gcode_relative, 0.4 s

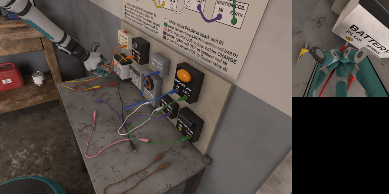R 722 61 54, 68 -19 -71, -47 -86 -22, 6, tips 0 -11 146, 8 -3 144, 7 9 146, -4 10 145, -9 -4 145. Base. Camera 216 -711 553, 59 55 -59, 71 -70 5

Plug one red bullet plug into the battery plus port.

G91 G1 X1.7 Y-0.2 Z1.5 A0.0 B0.0 C0.0 S0.0
